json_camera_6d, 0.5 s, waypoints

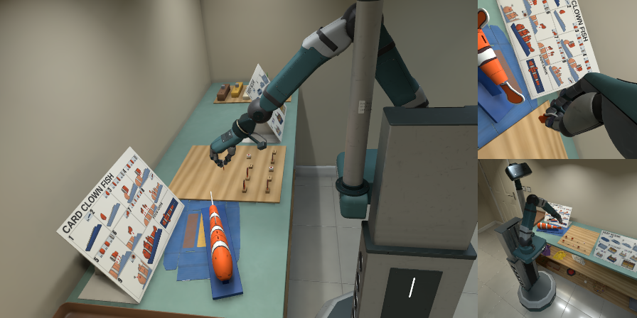R -54 10 1168, -4 62 78, -98 13 -16, 0, tips 16 40 124, 23 54 125, 7 53 125. Base. Camera 1637, -9 -85 -52
{"arm": {"position": [-0.054, 0.010, 1.168], "rotation": [0.196, 0.775, -0.601, -0.980, 0.127, -0.156], "gripper": 0.000, "thumb": [0.016, 0.040, 0.124], "index": [0.023, 0.054, 0.125], "middle": [0.007, 0.053, 0.125]}, "base": [0.000, 0.000, 0.000]}

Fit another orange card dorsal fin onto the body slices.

{"arm": {"position": [-0.054, 0.010, 1.167], "rotation": [0.195, 0.776, -0.600, -0.980, 0.127, -0.155], "gripper": 0.000, "thumb": [0.017, 0.051, 0.120], "index": [0.023, 0.050, 0.124], "middle": [0.006, 0.045, 0.122]}, "base": [-0.127, 0.000, 0.003]}
